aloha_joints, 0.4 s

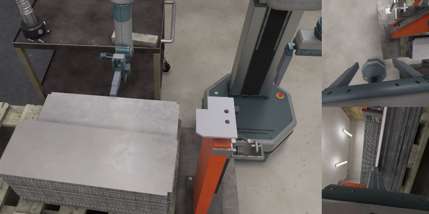R joints 24 84 -103 83 -87 -79 -89, 422 -716 245, 100 -4 0, 0 0 -100, 0. L joints 104 0 -86 76 -77 97 -103, 593 -115 546, 0 0 -100, 0 -100 0, 128. Torso joints 716. Camera 1197 -477 1195, -60 -4 -80, -6 100 0
[1.817, -0.002, -1.499, 1.324, -1.348, 1.697, -1.792, 1.00, 0.419, 1.464, -1.792, 1.440, -1.512, -1.375, -1.552, 0.00, 0.716]

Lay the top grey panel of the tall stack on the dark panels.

[1.820, -0.003, -1.497, 1.320, -1.346, 1.700, -1.794, 1.00, 0.468, 1.465, -1.834, 1.443, -1.507, -1.370, -1.552, 0.00, 0.713]
